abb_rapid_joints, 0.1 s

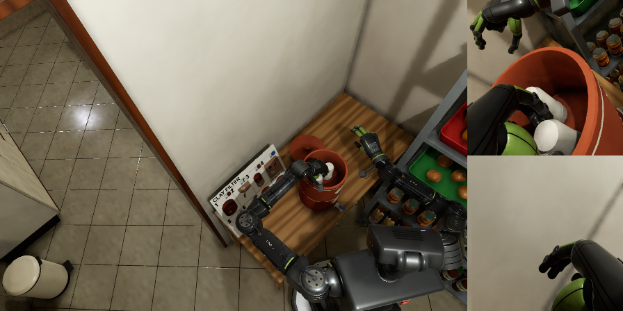R joints 32 43 -40 108 -21 -35 70, 622 -194 317, 81 13 -58, 57 8 82, 55, tips 15 12 125, 24 82 126, 6 82 125, -10 40 66, -21 39 60. L joints 77 34 -76 99 83 -62 -4, 488 28 277, 0 0 -100, -39 92 0, 38, tips 18 -20 124, 24 -73 125, 6 -72 125, -10 -43 56, -22 -42 51. Torso joints 469. Base. Camera -49 363 1645, 48 1 -88, -21 -97 -13
T_ROB_R: MoveAbsJ [32.0,42.7,-39.9,108.1,-20.9,-35.3,69.8], vmax, fine, tool0;
T_ROB_R: g_MoveTo 55.2;
T_ROB_R: Set_thumb [15.0,11.6,124.6];
T_ROB_R: Set_index [23.9,81.8,125.6];
T_ROB_R: Set_middle [6.1,81.8,125.5];
T_ROB_R: Set_ring [-10.2,40.3,65.9];
T_ROB_R: Set_little [-21.2,39.2,59.7];
T_ROB_L: MoveAbsJ [77.4,34.0,-75.6,99.1,83.3,-61.6,-4.4], vmax, fine, tool0;
T_ROB_L: g_MoveTo 38.0;
T_ROB_L: Set_thumb [17.9,-19.7,124.5];
T_ROB_L: Set_index [24.1,-73.4,125.2];
T_ROB_L: Set_middle [5.6,-72.0,125.0];
T_ROB_L: Set_ring [-9.8,-43.1,55.9];
T_ROB_L: Set_little [-21.9,-41.7,50.6];
Set_torso [469.3];
Set_base [0.0,0.0,0.0];

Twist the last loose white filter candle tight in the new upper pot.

T_ROB_R: g_MoveTo 55.3;
T_ROB_R: Set_thumb [15.1,11.0,124.6];
T_ROB_R: Set_index [23.9,81.6,125.6];
T_ROB_R: Set_middle [5.9,81.1,125.5];
T_ROB_R: Set_little [-20.8,39.3,59.8];
T_ROB_L: MoveAbsJ [77.3,34.0,-75.5,98.9,83.9,-61.6,-5.3], vmax, fine, tool0;
T_ROB_L: g_MoveTo 23.4;
T_ROB_L: Set_thumb [14.9,-48.7,116.4];
T_ROB_L: Set_index [22.0,-59.5,122.2];
T_ROB_L: Set_middle [5.6,-60.0,121.0];
T_ROB_L: Set_ring [-9.9,-43.3,55.8];
T_ROB_L: Set_little [-21.6,-41.7,50.5];
Set_base [-0.1,0.0,0.0];
